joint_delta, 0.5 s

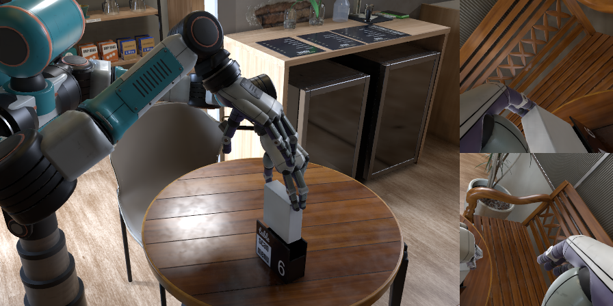R joints 113 37 -76 95 -106 93 -125, 601 -119 1124, 0 0 -100, 100 0 0, 93, tips 15 -10 122, 21 103 119, 4 105 123, -13 105 119, -28 101 98. L joints 85 27 -65 90 65 -74 10, 633 15 953, 8 8 -99, -70 71 -1, 92, tips 14 6 122, 24 -102 120, 6 -100 124, -8 -28 65, -17 -31 57. Torso joints 304. Camera 718 -816 1505, -21 85 -48, 97 23 0

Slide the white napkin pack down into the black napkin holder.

L435506480503451556500486t502467500i500513504m499514501r500500499l501500501
